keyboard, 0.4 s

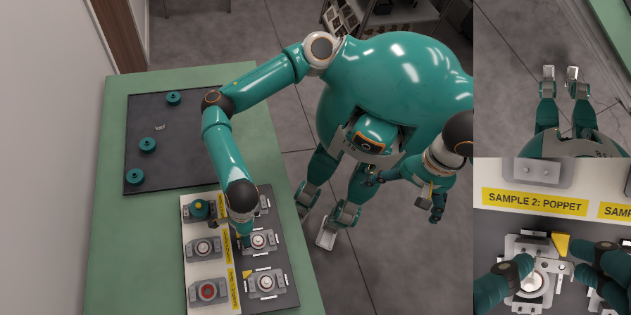R 14 838 282, 0 100 1, -32 -1 95, 30, tips 0 -24 145, 12 22 146, -12 26 146. L 356 609 278, 0 100 0, -87 0 49, 126, tips 0 75 145, 12 -74 147, -12 -74 147. Base. Camera 916, 0 85 53, 100 -1 0

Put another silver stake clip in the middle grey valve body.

R> d5 f10 s19 q3 x3
